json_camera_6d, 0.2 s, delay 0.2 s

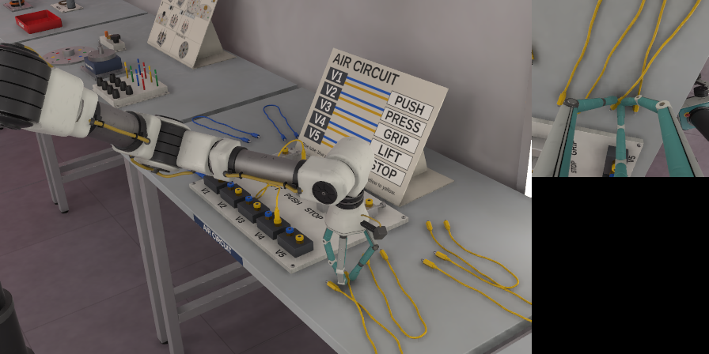R 164 207 1467, 5 80 59, -97 17 -16, 4, tips 0 -13 198, 5 4 197, -5 4 197. Base. Camera 902, -7 -88 -48
{"arm": {"position": [0.164, 0.207, 1.467], "rotation": [0.232, 0.569, -0.789, -0.972, 0.173, -0.161], "gripper": 0.004, "thumb": [0.000, -0.013, 0.198], "index": [0.005, 0.004, 0.197], "middle": [-0.005, 0.004, 0.197]}, "base": [0.000, 0.000, 0.000]}

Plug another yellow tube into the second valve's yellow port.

{"arm": {"position": [0.162, 0.140, 1.423], "rotation": [0.249, 0.481, -0.841, -0.968, 0.147, -0.202], "gripper": 0.012, "thumb": [0.001, 0.007, 0.190], "index": [-0.014, -0.008, 0.187], "middle": [0.014, -0.008, 0.187]}, "base": [0.000, 0.000, 0.000]}
